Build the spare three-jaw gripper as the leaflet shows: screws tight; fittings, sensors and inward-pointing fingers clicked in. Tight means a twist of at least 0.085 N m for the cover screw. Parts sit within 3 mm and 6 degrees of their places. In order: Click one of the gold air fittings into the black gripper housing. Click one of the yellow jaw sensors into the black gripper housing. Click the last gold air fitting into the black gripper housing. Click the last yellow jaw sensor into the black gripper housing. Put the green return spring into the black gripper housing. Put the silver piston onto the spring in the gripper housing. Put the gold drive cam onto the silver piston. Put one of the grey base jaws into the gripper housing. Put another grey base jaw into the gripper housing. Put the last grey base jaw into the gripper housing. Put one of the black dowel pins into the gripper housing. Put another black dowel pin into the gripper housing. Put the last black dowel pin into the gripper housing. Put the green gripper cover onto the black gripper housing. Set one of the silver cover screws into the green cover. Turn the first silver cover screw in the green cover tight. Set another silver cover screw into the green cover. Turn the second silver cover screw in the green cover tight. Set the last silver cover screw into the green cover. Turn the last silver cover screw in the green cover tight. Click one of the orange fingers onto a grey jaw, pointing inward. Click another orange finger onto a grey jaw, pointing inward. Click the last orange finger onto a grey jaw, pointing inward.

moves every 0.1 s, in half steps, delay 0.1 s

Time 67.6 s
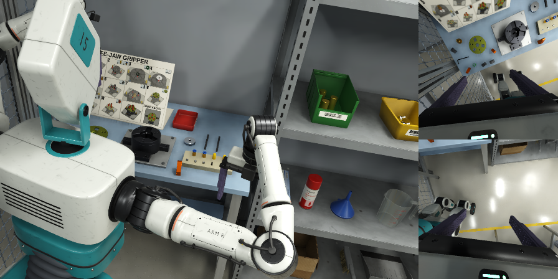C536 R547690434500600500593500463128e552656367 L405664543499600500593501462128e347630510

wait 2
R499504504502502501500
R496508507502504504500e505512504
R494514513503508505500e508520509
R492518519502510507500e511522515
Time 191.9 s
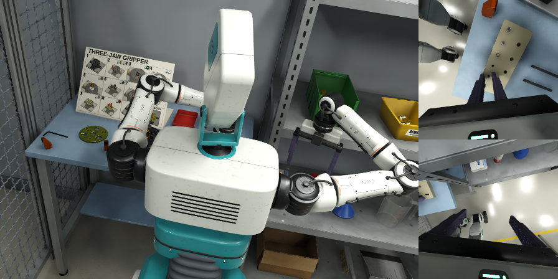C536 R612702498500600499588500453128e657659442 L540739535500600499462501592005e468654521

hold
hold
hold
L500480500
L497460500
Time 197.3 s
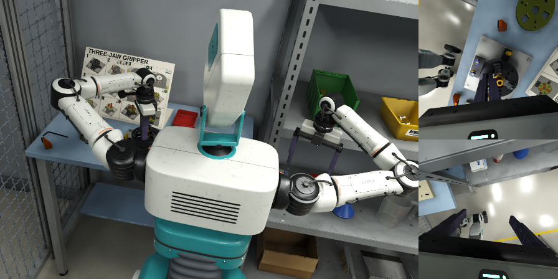C536 R612702498500600499588500453128e657659442 L461726550500600499462501592014e407653498

hold
hold
L500490500
L500472500
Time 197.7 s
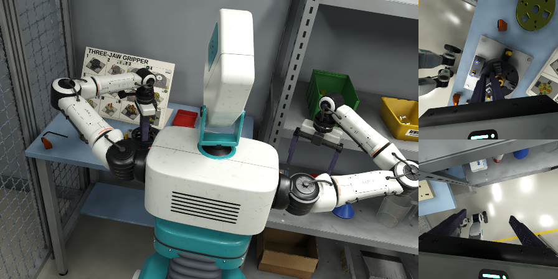C536 R612702498500600499588500453128e657659442 L461726550500600499462501592014e407653498

L503452500500504500500
L505436497500510500500
L529446493500518500510
L566476487500526500500e535474524
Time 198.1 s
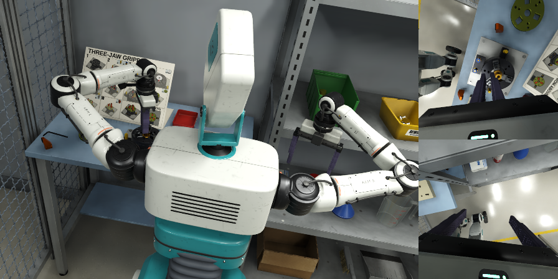C536 R612702498500600499588500453128e657659442 L464714549501600500469500595014e409649498

L592502484500530500500
L602516481500532500500
L602522481500532500500
L601522486500530500500
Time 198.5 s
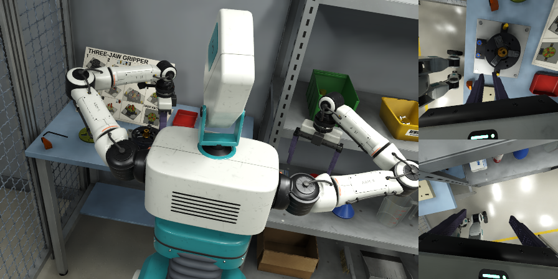C536 R612702498500600499588500453128e657659442 L484717545500600500492500600024e420647507

L601522486498530499500
L599520485498530499500
L598518483501530498500e574498531
L598520483501532498500e577498526
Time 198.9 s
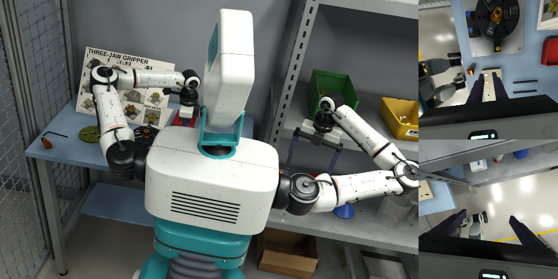C536 R612702498500600499588500453128e657659442 L506721542499600499515501599024e437647516

L598520483501532498500
L598518483500530500500
L599516485500530500500
L602518484500530497500
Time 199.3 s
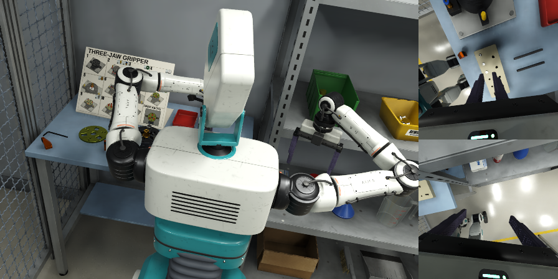C536 R612702498500600499588500453128e657659442 L528725538499600499538501593024e457649520

L597522485500530497500
L590526487501530498500
L567530489501526498500
L535534493501518498500
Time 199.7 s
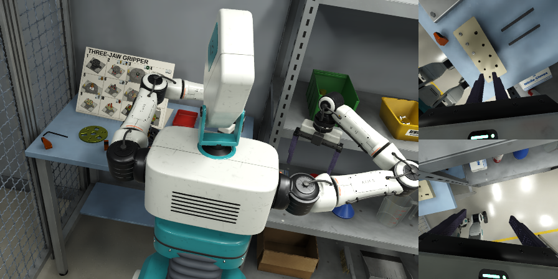C536 R612702498500600499588500453128e657659442 L546731535499600499557501582024e474654520

L510528498501510498500
L503514500
L501504498
hold
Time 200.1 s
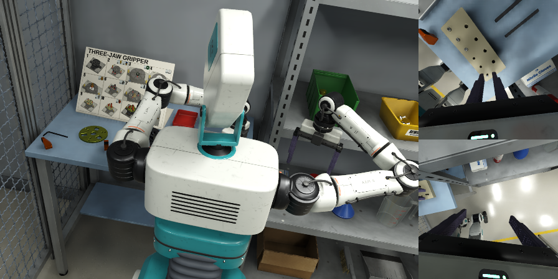C536 R612702498500600499588500453128e657659442 L548735535500600499561501580024e476656521

hold
hold
L500510497
L501518493500502500500
L501520493
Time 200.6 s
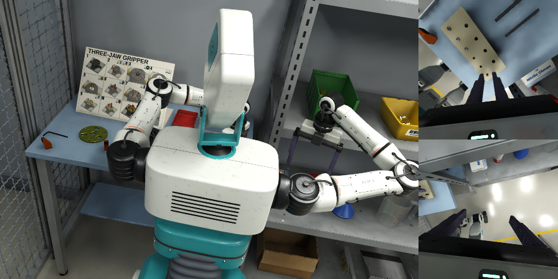C536 R612702498500600499588500453128e657659442 L548736535500600499560501580024e476657521

L501518498
L500512500
hold
hold
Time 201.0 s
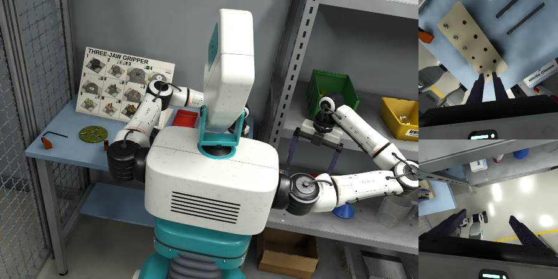C536 R612702498500600499588500453128e657659442 L548739534500600499561501579024e476658521

L500500500500500500476
hold
hold
hold
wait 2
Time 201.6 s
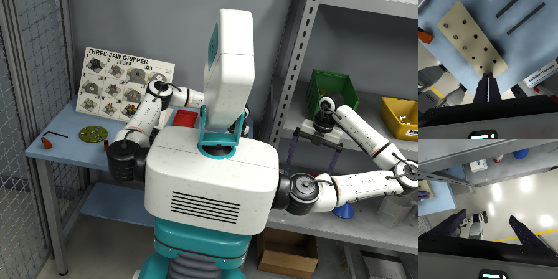C536 R612702498500600499588500453128e657659442 L548739534500600499561501579004e476658521

hold
hold
L501482498
L497462500
L481448504
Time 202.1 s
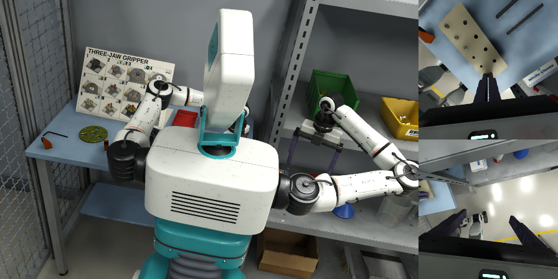C536 R612702498500600499588500453128e657659442 L548735534500600500561501579004e475656521

L460446513e462464499
L437456522
L416472528
L407478529
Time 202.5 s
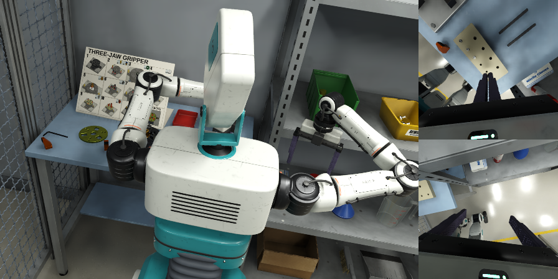C536 R612702498500600499588500453128e657659442 L535726538500600500561500579004e463650521

L406478531
L407478529
L406478528
L405476529
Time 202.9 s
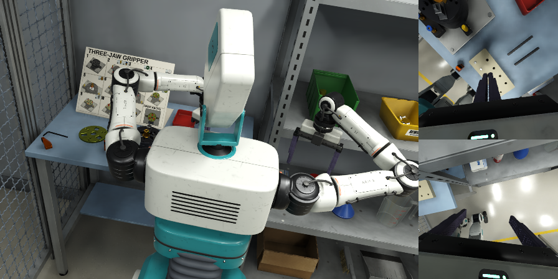C536 R612702498500600499588500453128e657659442 L514721545500600500561500579004e444649518

L406476531e433492477
L409476530e440490475
L410476529
L407476529
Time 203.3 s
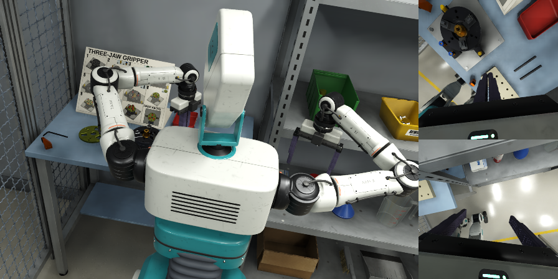C536 R612702498500600499588500453128e657659442 L494716551500600499561500579004e430648513

L406476531
L405478532
L403482534
L403496534
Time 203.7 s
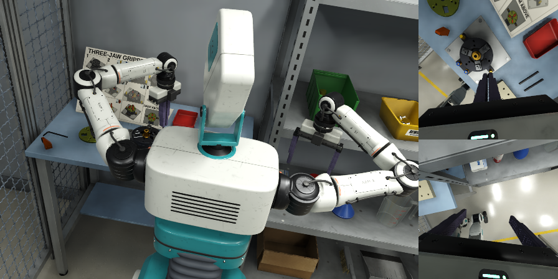C536 R612702498500600499588500453128e657659442 L473711558500600499561500579004e419649507

L406512533e467508477
L417532527
L435540521
L464542512
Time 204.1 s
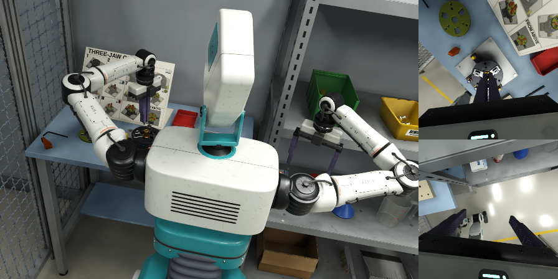C536 R612702498500600499588500453128e657659442 L455716564500600499561501579004e413653503

L489536504
L501522498
hold
hold
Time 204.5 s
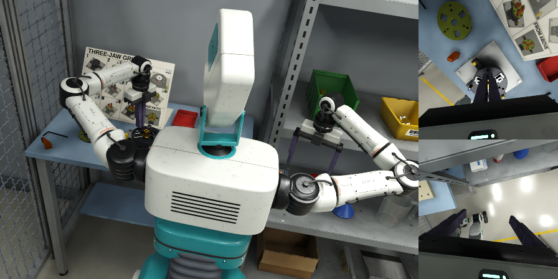C536 R612702498500600499588500453128e657659442 L454721564500600499561501579004e412655503

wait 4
L500502500
L500504500
L499506502
L499506502
L502506501
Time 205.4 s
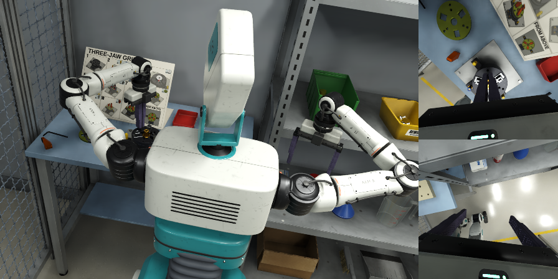C536 R612702498500600499588500453128e657659442 L454722565500600499561501579004e412655503

L501506498
L501506498
L500510500
L500514500
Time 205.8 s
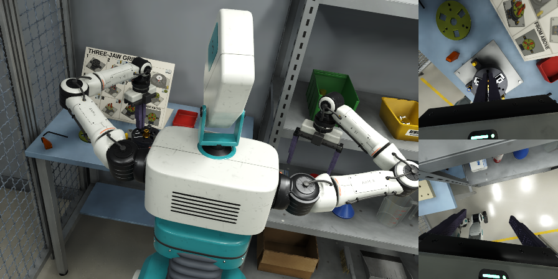C536 R612702498500600499588500453128e657659442 L454723565499600500561500579004e412655503

L501518498
L500502500
hold
hold
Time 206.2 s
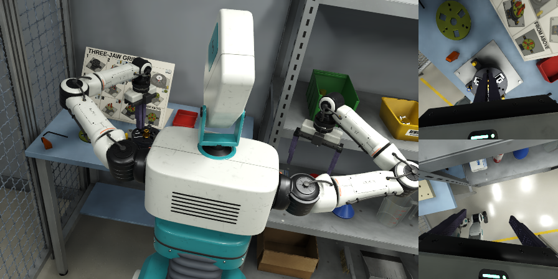C536 R612703498500600499588500453128e657659442 L454723565499600500561501579004e412655503

hold
hold
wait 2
L500504497
L500506497
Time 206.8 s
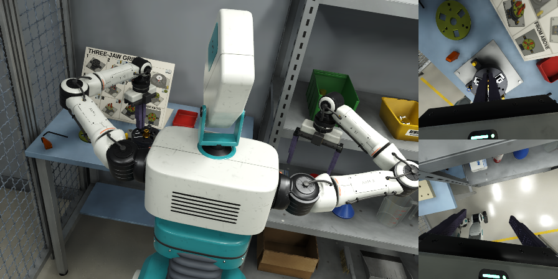C536 R612702498500600499588500453128e657659442 L454723565500600500561500579004e412655503

hold
L500508500
hold
L500508497
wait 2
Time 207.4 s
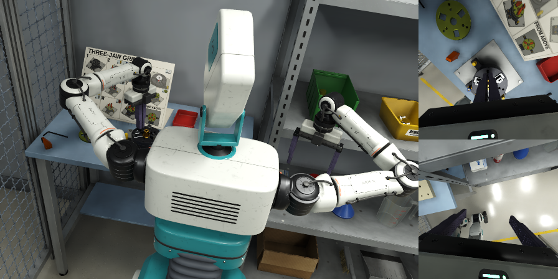C536 R612702498500600499588500453128e657659442 L454723564499600500561500579004e412655503

L498508499
hold
L497508500
hold
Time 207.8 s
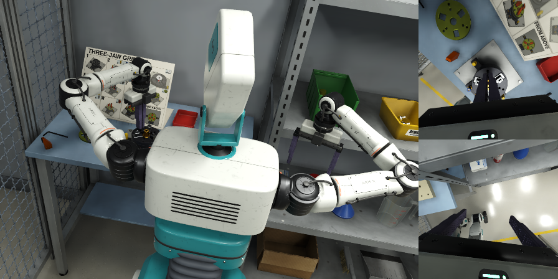C536 R612702498500600499588500453128e657659442 L454723564500600500561500579004e412655503

L499508502
L500510503
L502508501
hold
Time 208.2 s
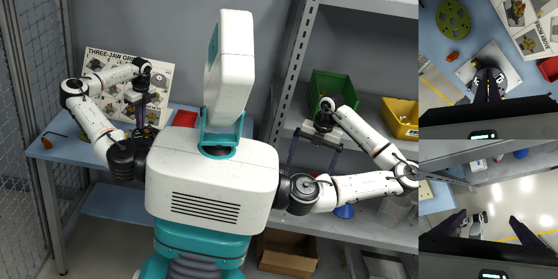C536 R612702497500600499588500453128e657659442 L454723564499600499561501579004e412655504

L503508500
hold
L503508497
L501508496
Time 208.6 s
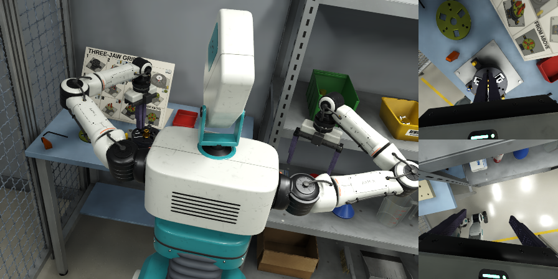C536 R612702497500600499588500453128e657659442 L455723564499600500561501579004e412655503

L498508496
L499500502
L500502503
L500504503
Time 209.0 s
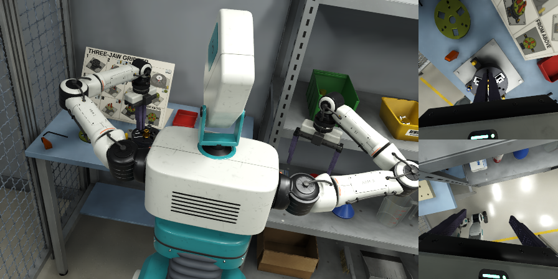C536 R612702498500600499588500453128e657659442 L455724564500600499561501579004e412656503

L500508500
L500508500501500498500
L500508500
L500506500
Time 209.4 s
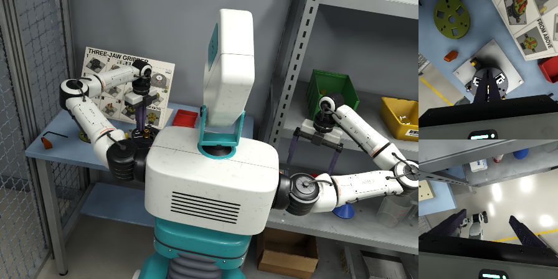C536 R612702498500600499588500453128e657659442 L455725564500600500561500579004e411656503

L500508500
L500508500
L500508500
L500510500
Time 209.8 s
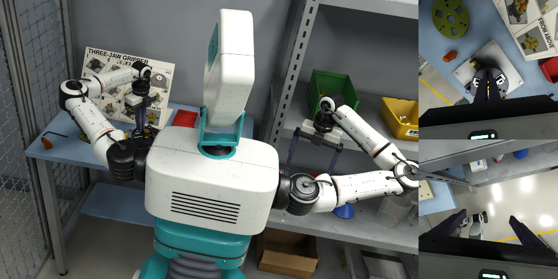C536 R612702497500600499588500453128e657659442 L455726564500600500561500579004e411657503

L500512500497500500500
hold
L500510500
hold
L498510499
L498508499
L499502502
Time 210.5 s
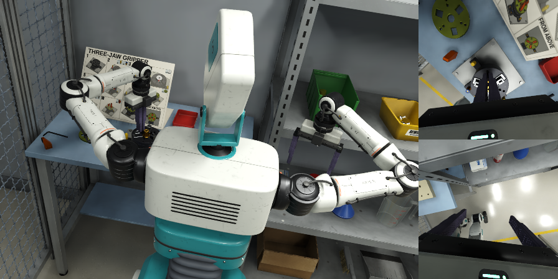C536 R612702497500600499588500453128e657659442 L455726564500600499561500579004e412657503

hold
hold
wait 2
L500502500500500500514
L500502500500500500510
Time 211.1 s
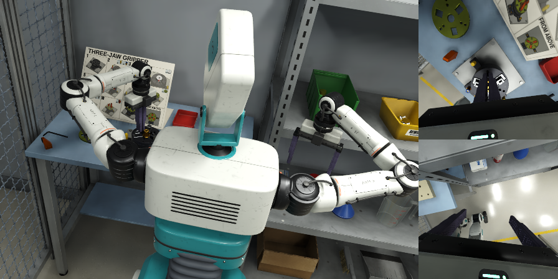C536 R612702498500600499588500453128e657659442 L455726564500600499561501579004e412657504

hold
hold
L500490500
L499472502
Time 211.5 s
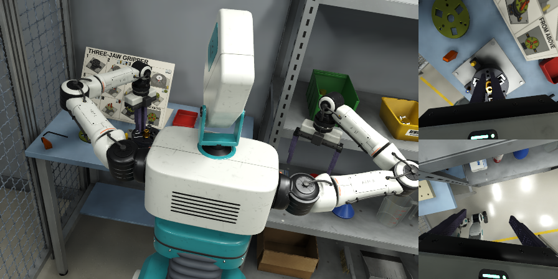C536 R612702498500600499588500453128e657659442 L455726564500600498561501579014e412657504

L496452502
L493438502
L472446505502500501540
L434476513502500501540
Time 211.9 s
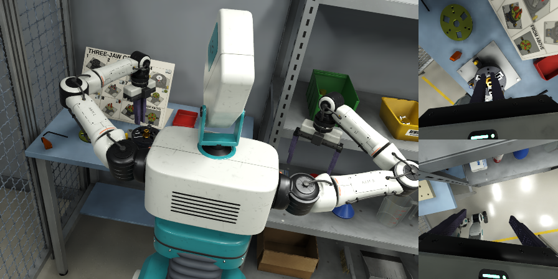C536 R612702498500600499588500453128e657659442 L452714565500600499561501579014e412653503

L407504521500500500540
L400524523500500500540
L401534521500500500540
L405540519502500501540
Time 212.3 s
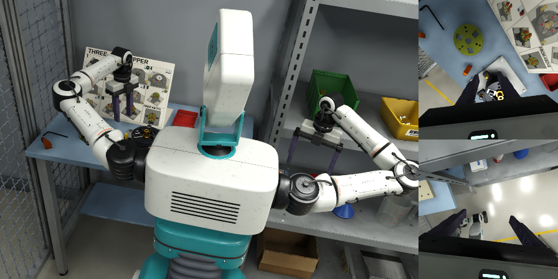C536 R612702498500600499588500453128e657659442 L431718569501600499561500579075e407656499

L408548519502498501540e489516491
L408552516502498501534e494512498
L413554516e499518502
L426560513
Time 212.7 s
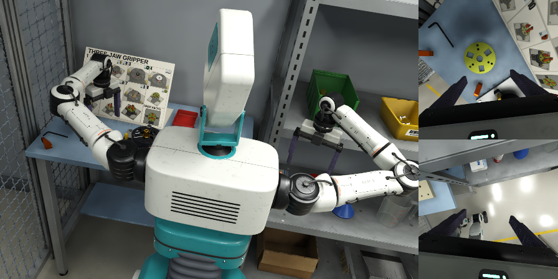C536 R612702498500600499588500453128e657659442 L411729573501600500561500580128e406660499

L445560509
L472550505
L492532501500500503500
L498514499
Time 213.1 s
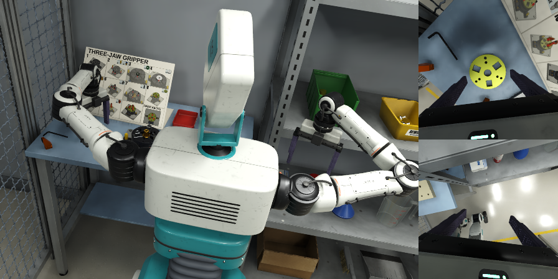C536 R612702498500600499588500453128e657659442 L404740574500600499561500580128e407665500

hold
hold
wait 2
L496510502
L493520502
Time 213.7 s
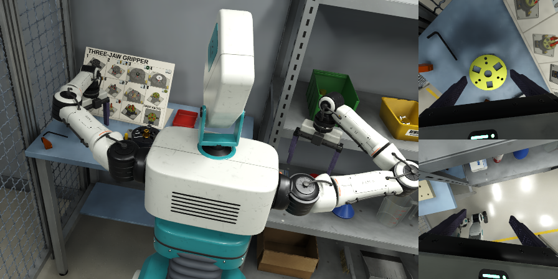C536 R612702498500600499588500453128e657659442 L403740574499600500561501580128e407665500

L496524502
L499520502
L500512500
L500506500
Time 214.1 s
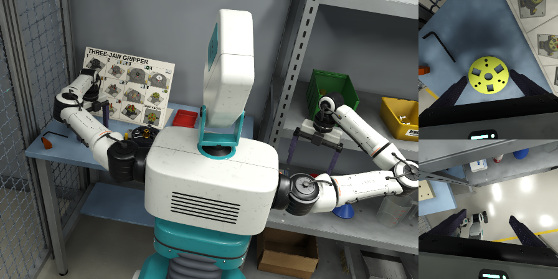C536 R612702498500600499588500453128e657659442 L403745574500600500561501579128e407667500

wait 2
L500500500500500500460
L498500499500500500460
L498500499500500500460
L500500500
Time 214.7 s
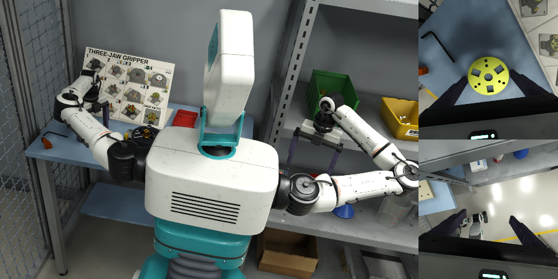C536 R612702498500600499588500453128e657659442 L403745574499600500561501580128e407667500

L500500500500500500460
L500500500500500500490
L500500500500500500490
L500500500500500500490
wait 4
L500482500
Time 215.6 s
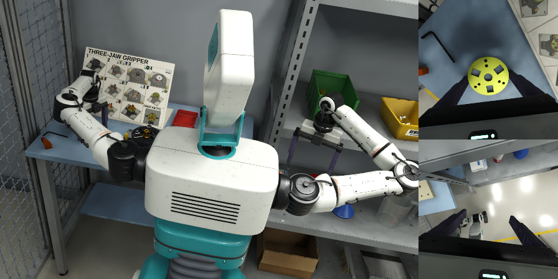C536 R612702498500600499588500453128e657659442 L403745574500600500561500580118e407667500

L503462500
L518442497
L539428491
L557426485
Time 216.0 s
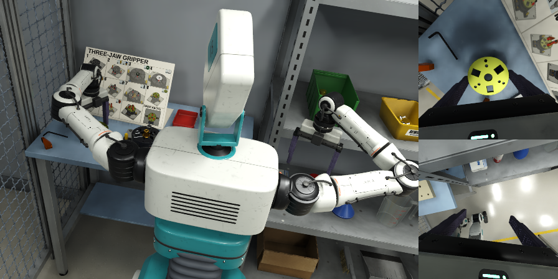C536 R612702498500600499588500453128e657659442 L407734573499600500561500580118e406663498

L569434480
L576442478
L579446481
L584450482e509474505
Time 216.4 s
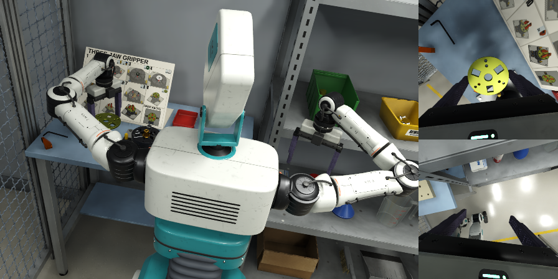C536 R612702498500600499588500453128e657659442 L422721569499600500560500580118e404658496

L585456480498502499500
L587464477
L589474475
L593484474
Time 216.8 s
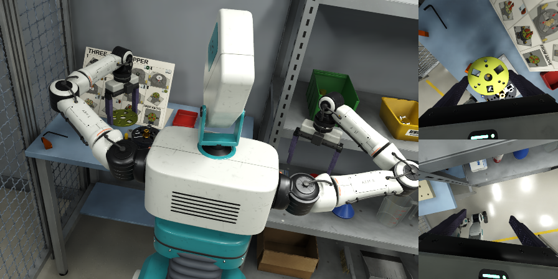C536 R612702498500600499588500453128e657659442 L441713564499600500561501579118e407654499

L591494472
L583506476
L569516480e520494517
L542524488e512498510
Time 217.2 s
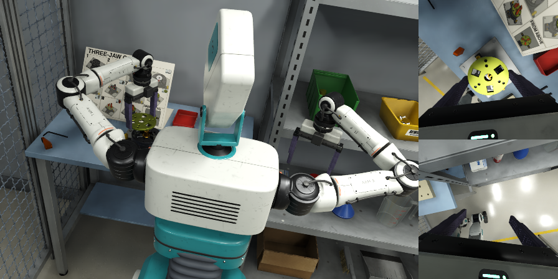C536 R612702498500600499588500453128e657659442 L459714559499600500561501579118e412652502

L515526497
L502520501
hold
hold
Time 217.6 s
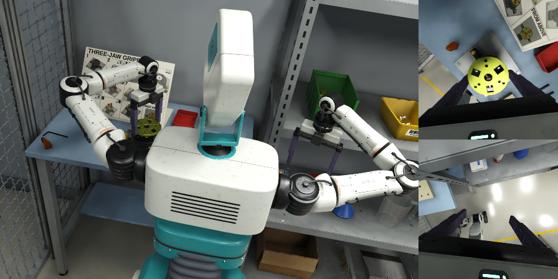C536 R612702498500600499588500453128e657659442 L461719559500600499561501579118e412654503

L500500500
hold
hold
hold
